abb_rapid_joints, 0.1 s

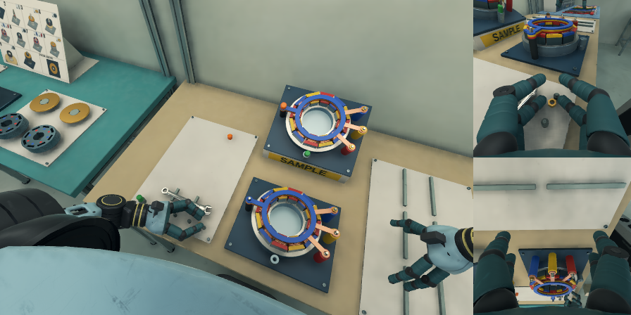R joints 80 85 -106 123 -92 60 35, 351 -290 987, 0 26 -97, -100 1 0, 112, tips 19 -66 132, 19 66 131, -19 66 131, -19 -66 131. L joints -50 55 -4 108 142 -44 -37, 254 199 921, 35 -87 -34, -93 -37 0, 17, tips 19 17 131, 19 -16 131, -19 -16 131, -19 17 131. Torso joints 843. Base. Camera 117 26 1531, 51 21 -83, 38 -93 0
T_ROB_R: MoveAbsJ [80.5,85.4,-106.1,122.8,-92.3,60.0,35.3], vmax, fine, tool0;
T_ROB_R: g_MoveTo 111.7;
T_ROB_R: Set_thumb [18.9,-66.4,131.5];
T_ROB_R: Set_index [18.6,65.7,131.4];
T_ROB_R: Set_middle [-18.6,65.7,131.4];
T_ROB_R: Set_ring [-18.6,-65.9,131.1];
T_ROB_L: MoveAbsJ [-49.9,54.8,-3.7,108.5,141.5,-43.7,-37.1], vmax, fine, tool0;
T_ROB_L: g_MoveTo 16.8;
T_ROB_L: Set_thumb [18.8,16.7,131.2];
T_ROB_L: Set_index [18.6,-16.3,131.0];
T_ROB_L: Set_middle [-18.6,-16.1,130.8];
T_ROB_L: Set_ring [-18.6,16.6,131.3];
Set_torso [843.3];
Set_base [0.0,0.0,0.0];

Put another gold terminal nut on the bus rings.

T_ROB_R: Set_thumb [19.0,-66.3,131.6];
T_ROB_R: Set_index [18.6,65.6,131.5];
T_ROB_R: Set_middle [-18.6,65.6,131.5];
T_ROB_R: Set_ring [-18.6,-66.6,131.2];
T_ROB_L: MoveAbsJ [-49.6,54.6,-4.0,108.2,141.4,-43.8,-37.2], vmax, fine, tool0;
T_ROB_L: g_MoveTo 18.7;
T_ROB_L: Set_thumb [18.8,17.5,131.2];
T_ROB_L: Set_index [18.6,-17.4,131.0];
T_ROB_L: Set_middle [-18.6,-17.2,130.8];
T_ROB_L: Set_ring [-18.6,17.8,131.3];
Set_base [0.2,0.1,0.0];
